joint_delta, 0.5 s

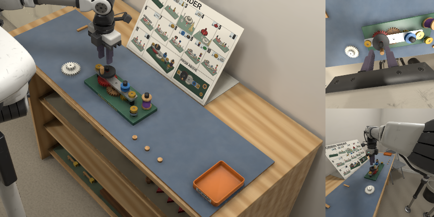R joints -70 105 80 120 73 91 128, 643 53 144, 0 1 -100, 0 -100 -1, 30. Torso joints 595. Base. Camera -184 -929 1235, 53 45 -72, 69 -72 5

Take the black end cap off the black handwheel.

R502492509504508491496503
